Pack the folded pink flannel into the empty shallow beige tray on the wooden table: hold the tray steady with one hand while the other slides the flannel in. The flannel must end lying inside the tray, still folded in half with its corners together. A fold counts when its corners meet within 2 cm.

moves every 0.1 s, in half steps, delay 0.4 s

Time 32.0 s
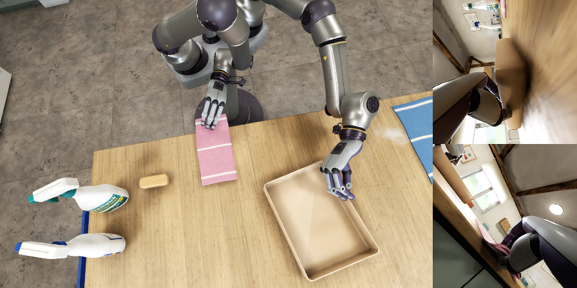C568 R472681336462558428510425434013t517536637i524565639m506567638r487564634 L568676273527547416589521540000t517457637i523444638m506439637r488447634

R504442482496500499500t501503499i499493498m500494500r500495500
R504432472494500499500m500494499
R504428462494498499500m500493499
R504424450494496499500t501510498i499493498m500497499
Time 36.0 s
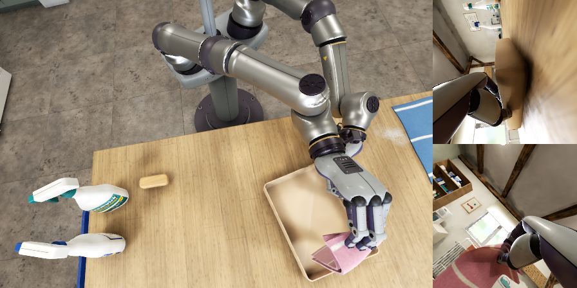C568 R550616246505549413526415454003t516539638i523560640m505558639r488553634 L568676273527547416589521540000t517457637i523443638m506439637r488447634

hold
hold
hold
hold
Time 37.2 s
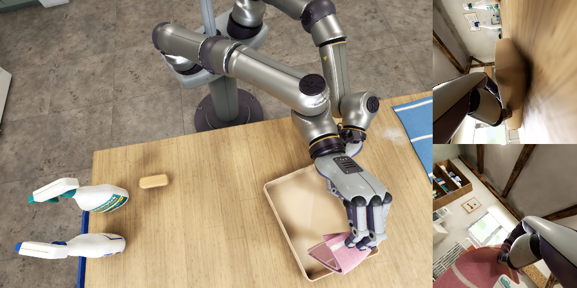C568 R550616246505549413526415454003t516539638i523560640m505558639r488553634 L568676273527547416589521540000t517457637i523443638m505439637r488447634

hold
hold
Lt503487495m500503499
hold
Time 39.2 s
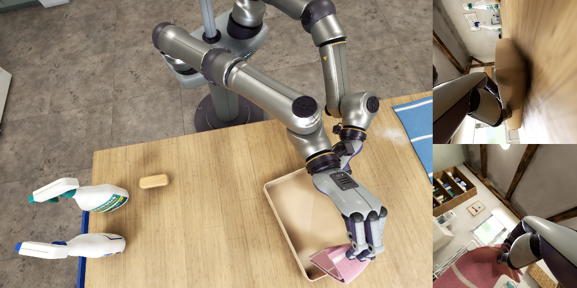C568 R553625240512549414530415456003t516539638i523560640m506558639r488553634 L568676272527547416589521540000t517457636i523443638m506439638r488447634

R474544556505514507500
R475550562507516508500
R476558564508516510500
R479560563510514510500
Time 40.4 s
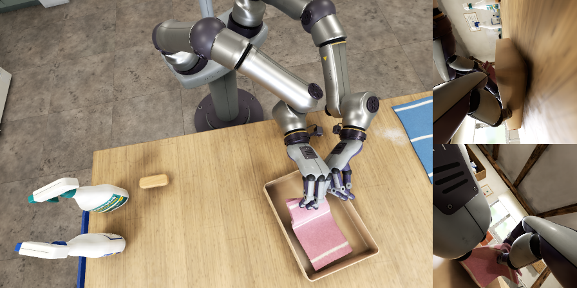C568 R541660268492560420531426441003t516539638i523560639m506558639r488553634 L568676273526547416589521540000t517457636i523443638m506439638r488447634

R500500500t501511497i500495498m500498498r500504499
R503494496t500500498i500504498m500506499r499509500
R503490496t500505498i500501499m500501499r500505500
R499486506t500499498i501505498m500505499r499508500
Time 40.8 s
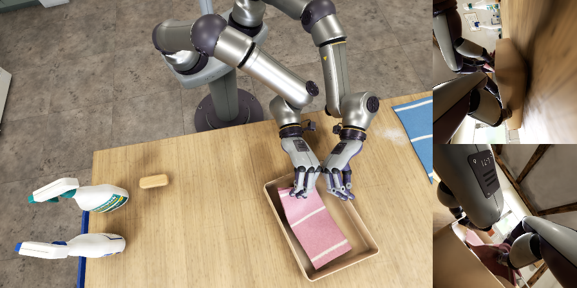C568 R538667274488562423532428438003t516539638i523559639m506558639r488553634 L568676273527547416589521540000t517457636i523443638m505439638r488447634

R494480517t500493499i501510498m500511500r499507499
R489472534t500485499i502516497m500517499r499513499
R483468543t500484500i501514500m500515500r499515500 Lt502488496
R484472537t500491500i501507501m500507500
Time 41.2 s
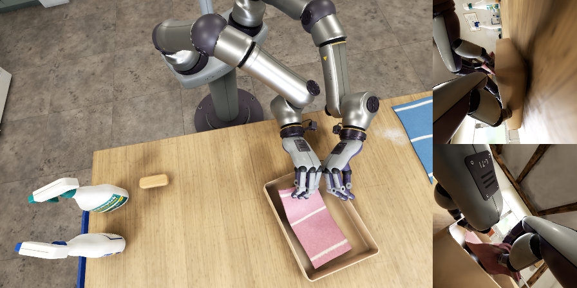C568 R538666274488562423531429437006t516539637i523563639m505562638r487561634 L568676273527547416589521540000t517457636i523443638m505439638r488447634

R490482527t500497501
R495492513i500499501
hold
hold
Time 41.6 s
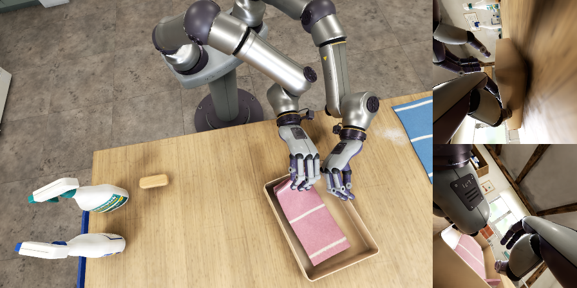C568 R536660281488562423532429438038t516524636i525579637m506579637r486577634 L568676273527547416589521540000t517457636i523443638m505439638r488447634

R500500500
R498500502 Lt502491497i499507498
R491498506 Lt501497499i500502499m500501499
R479496514t500498500i500502500m500502501r500502500 Lt500501500i500499500m500499500
R466492526t500497500i500503500m500503501r500503500 Lt500501500m500498500r500498500
R454488533t500498500i500502500m500502500r500502500 L500498502t500499500m500499500r500499500
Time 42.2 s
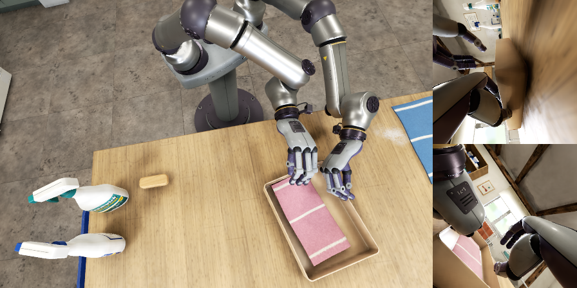C568 R535658284488562423531429437040t516523637i525579638m506580637r486580634 L568676273527547416589521540000t517457636i523443638m505439638r488447634

R442482543t500495500i500505500m500505500r500505500 L500486502t501500500i500500499r500499500
R432478549t500498500i500501500m500501500r500501500 L500474500t500502500i500498500m500498500r500497500
R427478556t500494500i501506500m500506500r499506500 L500462502t500509500i501488500m500492500r499489500
R429482557t501498500i500501500m500501500r500501500 L500456508t500503500i501493500m500498500r499492500
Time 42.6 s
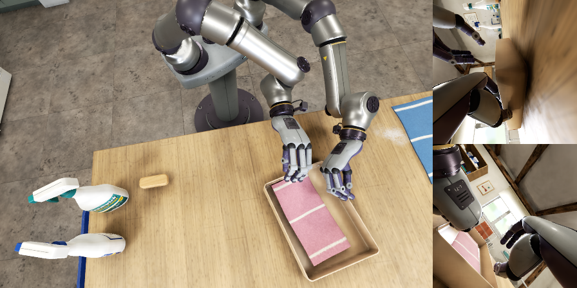C568 R530657287488562423532429438043t516522637i525581638m505581638r485582634 L568676273527547416589521540002t516459637i523442638m506438638r488446634

R430484559t501494500i501506500m500506500r499506500 L498454520t500506500i501492499m500495500r499493499
R428486560t500498500i500502500m500501500r500501500 L497454534t500503500i500498499m500498500r499494500
R436486554t500494500i501507500m500506500r499506500 L499454555t500508500i501493500m500492500r499491500
R446488544t500494500i501506500m500506500r499506500 L501454574t500503500i500498500m500497500r499494500
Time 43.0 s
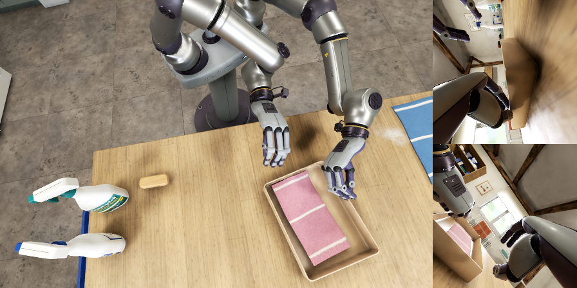C568 R516653297488562423532428438050t516518637i526585638m506585638r485586634 L568671273527547416589521540009t517462637i523438639m505434638r488441634

R461492531 L501456584t500507500i501494500m500493500r499492500
R474496519 L498454589t500503500i500498500m500497500r500496500
R488500508 L498456587t500508500i501493500m500492500r499492500
R495500503 L499460582t500512500i501489500m500489500r499489500
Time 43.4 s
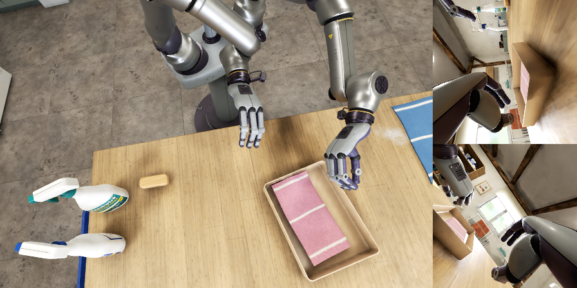C568 R502650310488562422532428438060t516513637i526590638m505590638r485590634 L568660280527547416589522540022t517468637i524430638m505429638r487431634

L503470562t500516500i501485500m500485500r499487500
L502482537t500514500i501486500m500487500r499486500
L501492516t500508500m500493500r499491500
Lm500497500
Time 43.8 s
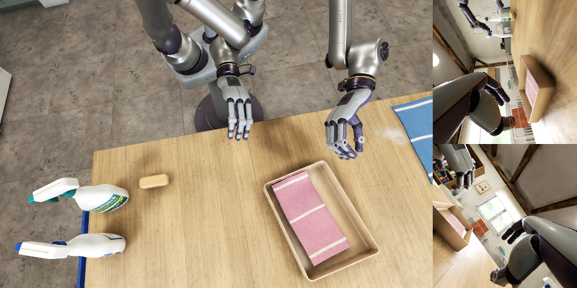C568 R495649315488562423532428438070t516508637i526595638m505595638r484595634 L568651299527546416589522540034t516474637i525424638m506422638r486423634

hold
hold
hold
hold
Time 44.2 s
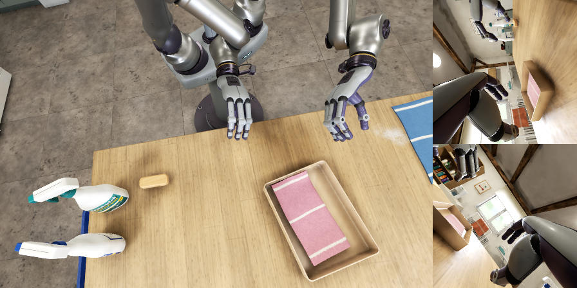C568 R495648315488562423531429437070t516508637i526595638m505595638r484595634 L568646308527547416589522540068t516491637i526407638m506406638r484406634

hold
hold
hold
hold
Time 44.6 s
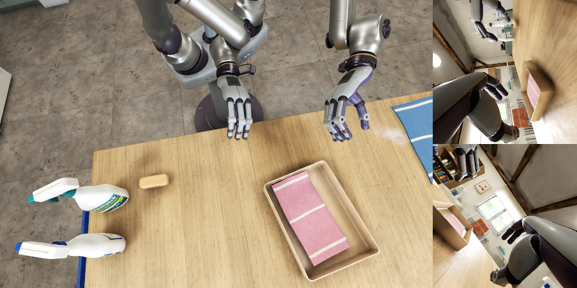C568 R495649315488562423531429437070t516508637i526595638m505595638r484595634 L568646308527547416589521540070t516492637i526406638m506405638r484405634

hold
hold
hold
hold
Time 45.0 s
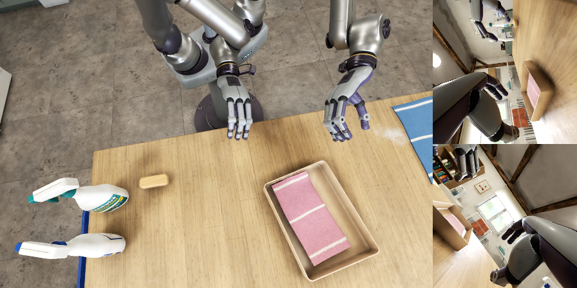C568 R495649315488562423531429437070t516508637i526595638m506595638r484595634 L568646308527547416589521540070t516492637i526406638m506405638r484405634

done
